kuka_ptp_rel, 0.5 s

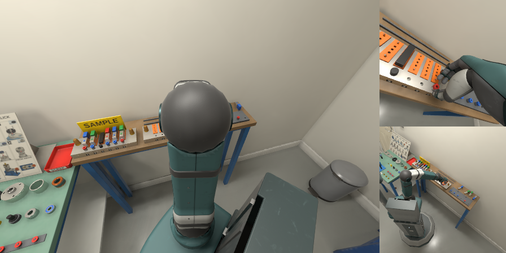R joints 52 -1 129 16 1, 344 -336 68, -1 3 -100, 61 -79 -2, 25, tips 15 27 125, 24 67 125, 7 67 125. Torso joints 544. Base. Head -53 44. Camera -10 107 600, 43 -57 -69, -80 -60 0

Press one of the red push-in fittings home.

PTP_REL {A1 0.87, A2 -2.22, A3 4.39, A4 -3.30, A5 -1.09}
GRIP(25.2)
SET_index({index_x 0.0, index_y -0.9, index_z 0.5})
